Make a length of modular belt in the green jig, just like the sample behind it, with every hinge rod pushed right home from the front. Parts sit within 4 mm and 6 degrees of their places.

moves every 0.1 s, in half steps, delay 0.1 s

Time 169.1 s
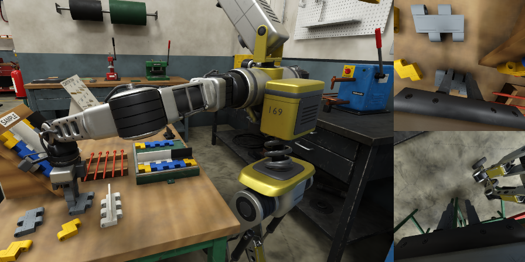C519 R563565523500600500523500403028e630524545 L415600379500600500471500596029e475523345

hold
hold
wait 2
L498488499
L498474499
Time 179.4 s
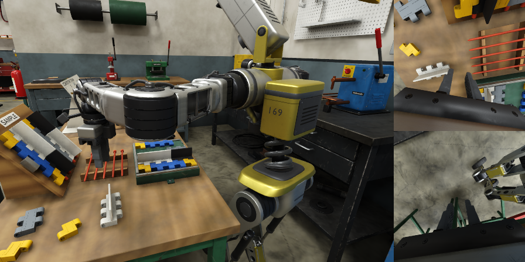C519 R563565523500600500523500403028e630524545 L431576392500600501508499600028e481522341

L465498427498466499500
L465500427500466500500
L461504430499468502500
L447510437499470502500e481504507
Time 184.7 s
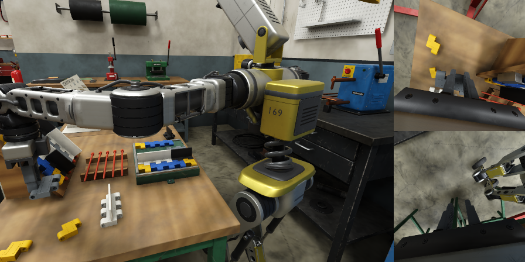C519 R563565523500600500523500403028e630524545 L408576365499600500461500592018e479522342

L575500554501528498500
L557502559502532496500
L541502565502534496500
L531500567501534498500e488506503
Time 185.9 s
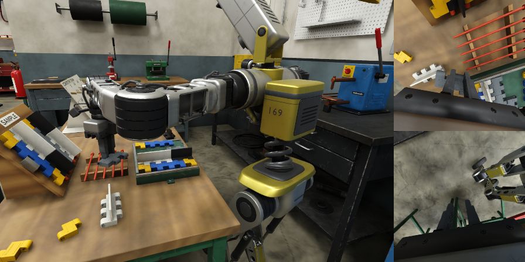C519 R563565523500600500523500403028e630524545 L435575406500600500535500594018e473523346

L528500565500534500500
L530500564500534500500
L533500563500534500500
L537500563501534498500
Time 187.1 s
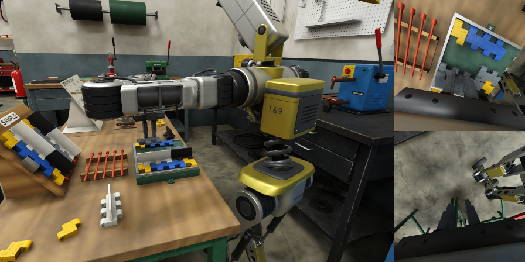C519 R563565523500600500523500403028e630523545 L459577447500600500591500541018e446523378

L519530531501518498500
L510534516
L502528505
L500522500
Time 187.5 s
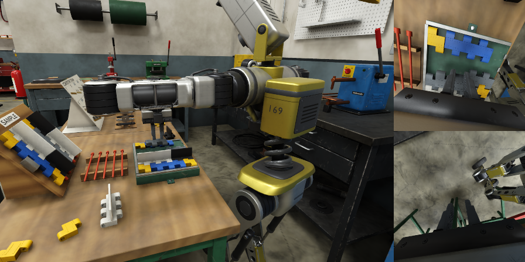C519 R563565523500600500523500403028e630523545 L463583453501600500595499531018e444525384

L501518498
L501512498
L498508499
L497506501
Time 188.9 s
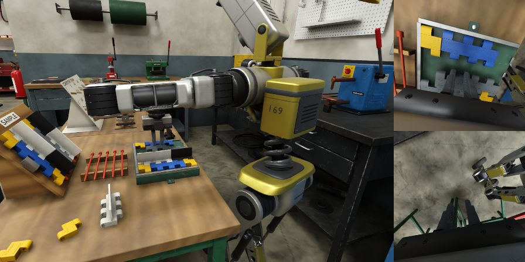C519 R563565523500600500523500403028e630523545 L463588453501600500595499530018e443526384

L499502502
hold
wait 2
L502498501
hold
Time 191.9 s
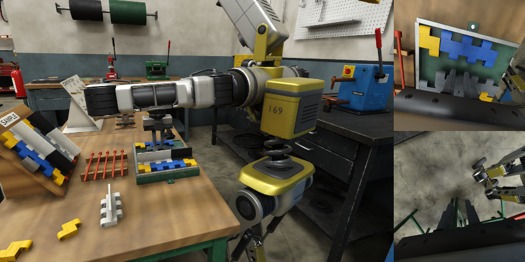C519 R563565523500600500523500403028e630523545 L463589454501600500595499530018e443526384

hold
hold
hold
L500498500
hold
L498498499
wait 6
L500502500
L500504500
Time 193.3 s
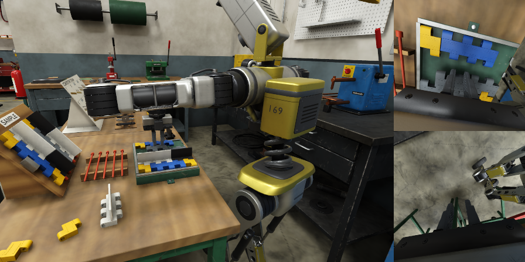C519 R563565523500600500523500403028e630523545 L463589454501600500595499530018e443526384

L501504498
L501504498
L501506498
L500506500
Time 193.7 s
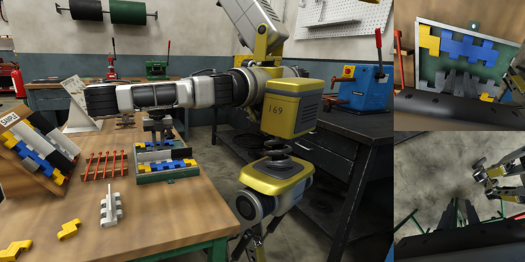C519 R563565523500600500523500403028e630523545 L463590453501600500595499530018e443526384

L499508502
L500508500
L500506500
L501504498
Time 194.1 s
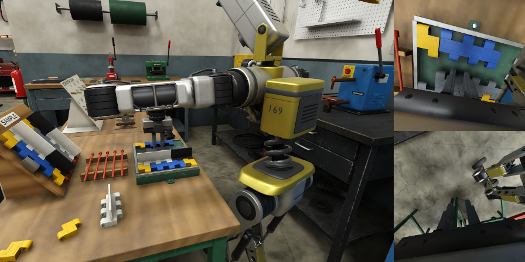C519 R563565523500600500523500403028e630523545 L463591453501600500595499530018e443527384

hold
L501500498
hold
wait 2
L500500500500500500514
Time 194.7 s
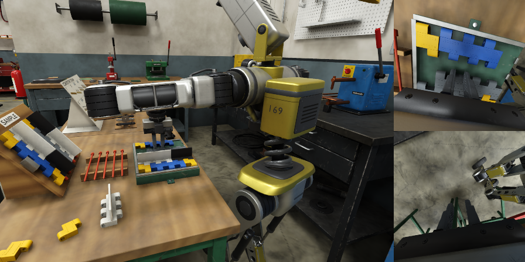C519 R563565523500600500523500403028e630523545 L463592453501600500595499530018e444527384

L500500500500500500510
hold
hold
hold
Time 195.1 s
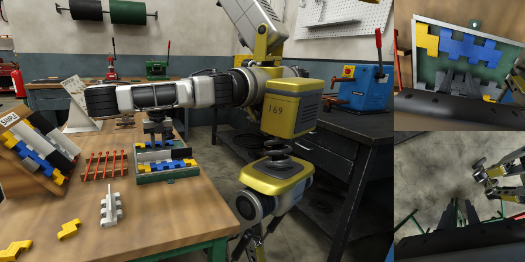C519 R563565523500600500523500403028e630523545 L463592453501600500595499530028e444527384

hold
L500486500
L501472498
L501456498
L496444494499502502500
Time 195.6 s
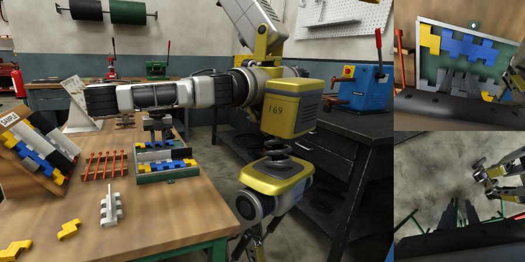C519 R563565523500600500523500403028e630523545 L463587453501600500595499530028e444526383

L483444470499508502500
L468454444500516500500
L459474425500522500500
L457494417500524500500
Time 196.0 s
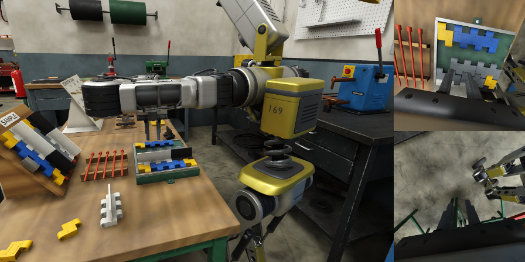C519 R563565522500600500523500403028e630523545 L457576442500600501598500520028e450522370

L457502417500524500500
L458502417500526500522
L455498416497526501500e560498435
L450496412497526501500
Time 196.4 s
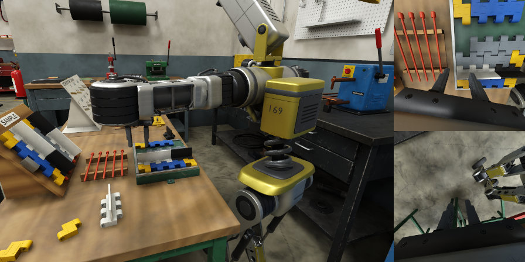C519 R563565523500600500523500403028e630523545 L447576423500600500600500501050e464521353

L454498409500526500500
L461500408500528500500
L468504406499530502500e564500461
L472506406499532502500
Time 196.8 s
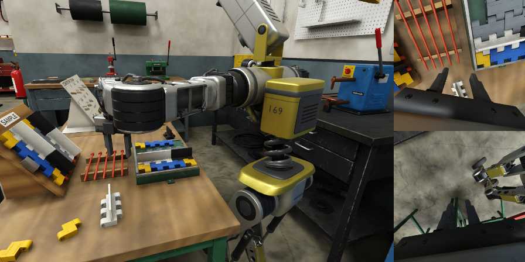C519 R563565523500600500523500403028e630523545 L438576403500600501598500480050e478520342

L476510408499532502500
L477514410497532501500
L480514409498534499500e543504482
L480512408500534500500
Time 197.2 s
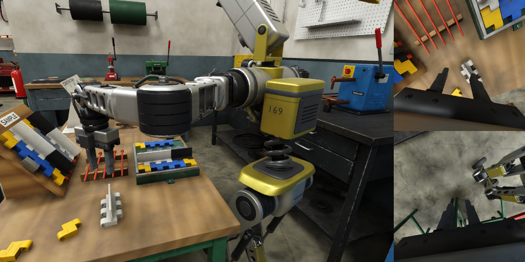C519 R563565523500600500523500403028e630523545 L433579382500600500590500456050e490520337

L479510407499532502500
L479508407499532502500
L479512411500532500500
L481520417498530499500e508510497
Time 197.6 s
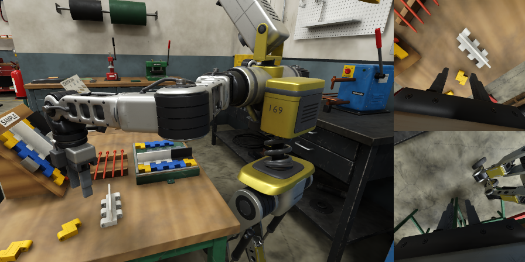C519 R563565523500600500523500403028e630523545 L429581364500600501578501438050e495520336

L487536441497520501500
L493546471499510502500
L496540489
L496530498500502500500
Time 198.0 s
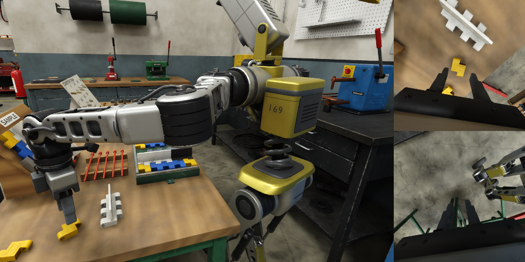C519 R563565523500600500523500403028e631523545 L426590353500600500570500428050e495522336

L499524502
L501518503
L500514500
L500510500
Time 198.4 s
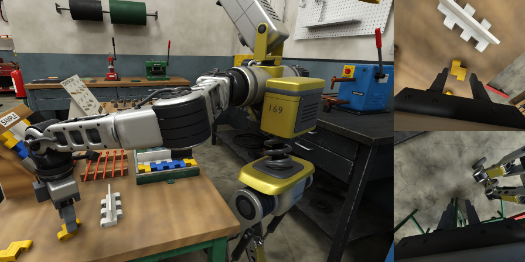C519 R563565523500600500523500403028e631523545 L426594353500600500569500428050e494523336

L500506500
L502504501
hold
L500500500
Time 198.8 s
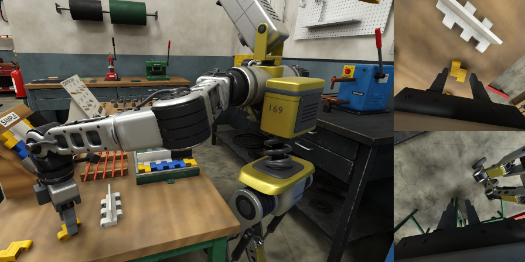C519 R563565523500600500523500403028e630523545 L426595353500600500569500428050e494523336

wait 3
L500502500
L500504500
L500508500
L500510500
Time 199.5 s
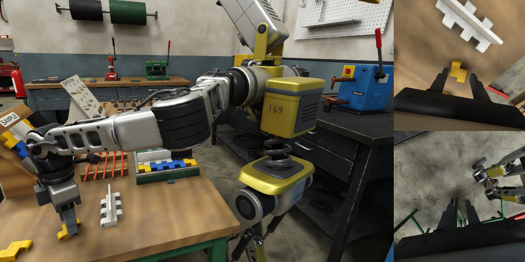C519 R563565523500600500523500403028e630523545 L426596353500600500569500428050e494523336

L499510502
L497508501
L497506501
L499504502
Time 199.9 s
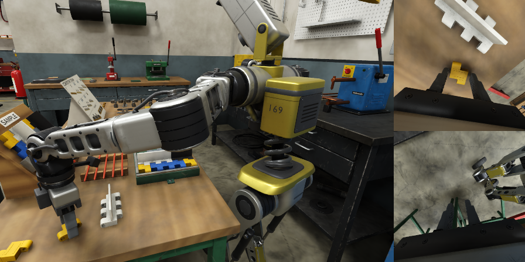C519 R563565523500600500523500403028e630523545 L426598353500600500569500428050e494524336

hold
hold
L500500500500498500460
L500500500500498500460
L500500500500500500460
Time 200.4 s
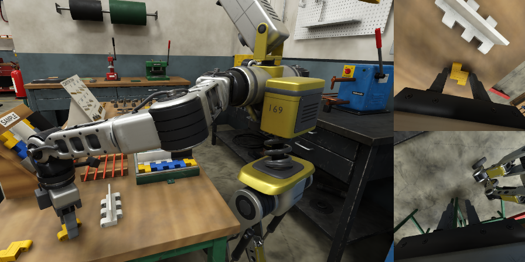C519 R563565523500600500523500403028e630523545 L426598353500600500570500428047e493524336

L500500500500500500490
L500500500500500500490
L500500500500500500490
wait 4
L500488500
L500474500
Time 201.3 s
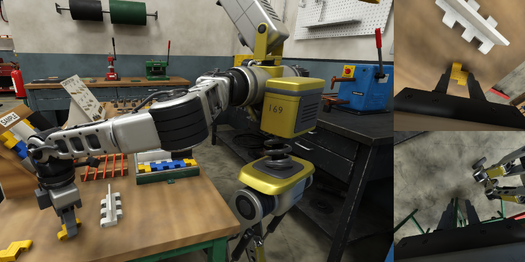C519 R563565523500600500523500403028e630523545 L426597353500600500570500428038e493524336

L501458498e508496497
L500444500
L501428503
L503418508498496499500
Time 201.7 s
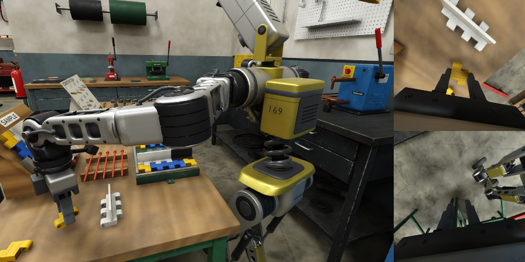C519 R563565523500600500523500403028e630523545 L426585354500600500570500428038e495521336

L509430533500488500500
L517452560500480500500e497494501
L521476575501472498500
L522494582501470498500
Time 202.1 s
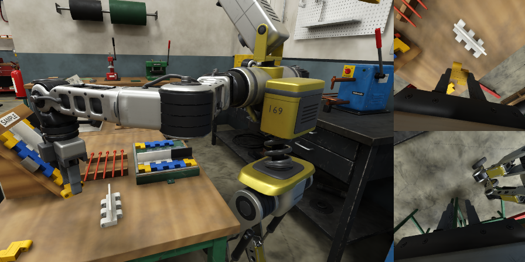C519 R563565523500600500523500403028e630523545 L428573363499600500578500437038e496519336

L522502587500470500500
L520502588500470500500
L519502590503468499500e461506513
L518502592503468499500
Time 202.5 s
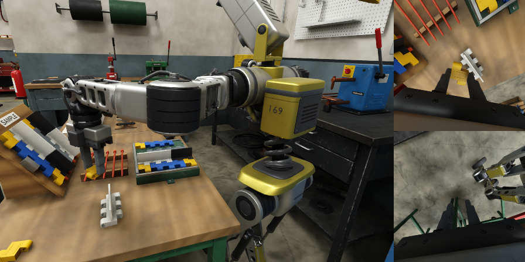C519 R563565523500600500523500403028e630523545 L433574382500600500590500457038e491518337

L520500592500470500500
L521500593500470500500
L522500591500468500500
L523500590503466499500
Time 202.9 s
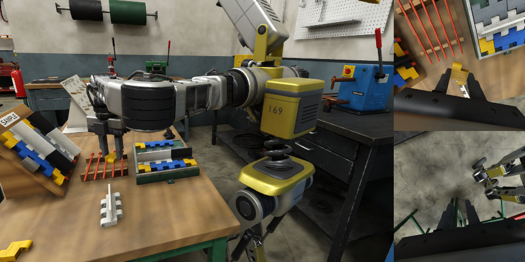C519 R563565523500600500523500403028e630523545 L439574405500600499598500482038e476518344

L524502588503466499500
L523502585500468500500
L523502581500468500500
L523504581502468501500
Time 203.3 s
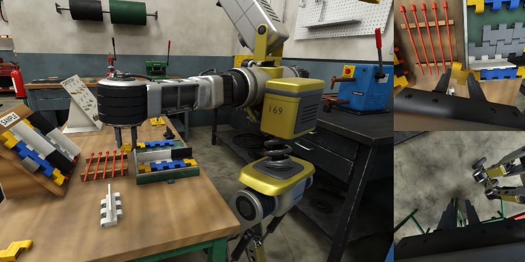C519 R563565523500600500523500403028e630523545 L443574422500600500600500504038e466519351

L525506580502468501500
L524510577500468500500
L517522558500476500500
L509536537503486499500
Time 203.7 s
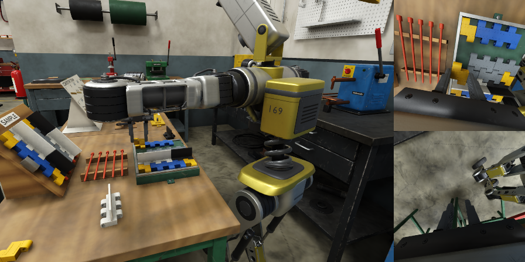C519 R563565523500600500523500403028e630523545 L448576439499600500596501527038e453522365

L505536518
L499526506
L497518501
L498516499
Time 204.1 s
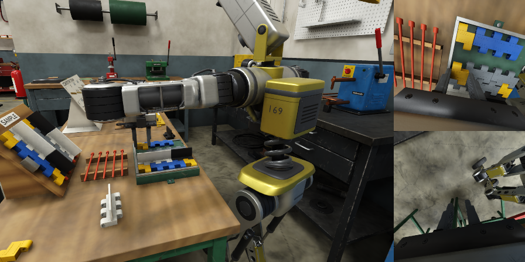C519 R563565523500600500523500403028e630523545 L449583443500600501595500531038e450524370

L500514500
L499508502
L499504502
L500504500
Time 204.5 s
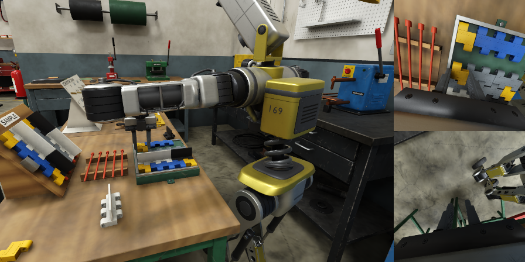C519 R563565523500600500523500403028e630523545 L449586443500600501595500531038e450524370

hold
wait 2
L498500499
L494502499
L494504499
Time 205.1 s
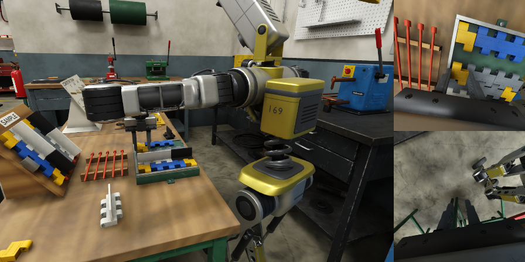C519 R563565523500600500523500403028e630523545 L449586443500600501595500531038e450524370

L496504498
hold
hold
L500502500
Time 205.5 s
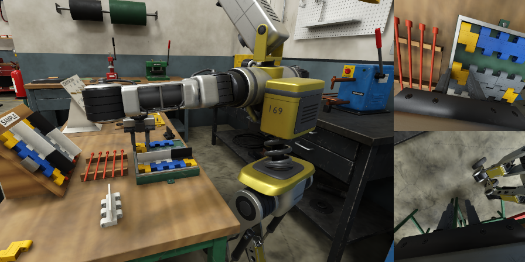C519 R563565523500600500523500403028e630523545 L448587442500600501595500531038e450524370

hold
hold
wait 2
L503500499
L503502499
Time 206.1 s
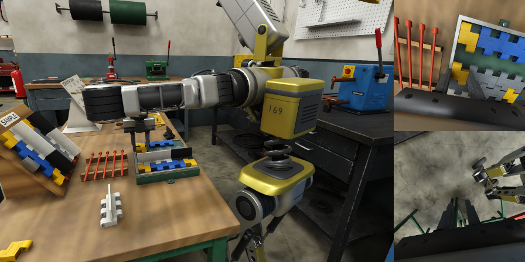C519 R563565523500600500523500403028e630523545 L448587442500600501595500531038e450524370

hold
L498502499
L498502499
L500504500
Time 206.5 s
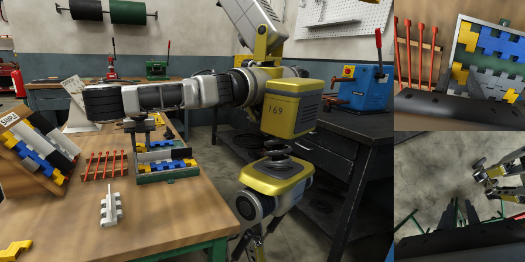C519 R563565523500600500523500403028e630523545 L448587442500600501595500531038e450524370

L499504502
L499504502
L499504502
L498502499
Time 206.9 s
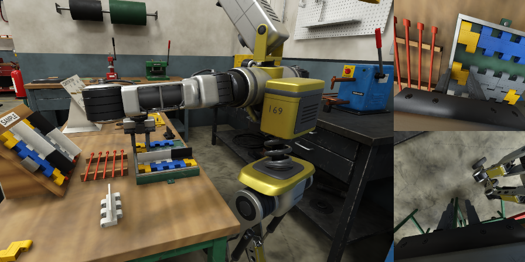C519 R563565523500600500523500403028e630523545 L448588442500600501595500531038e450525370

L499502497
hold
L502500496
hold
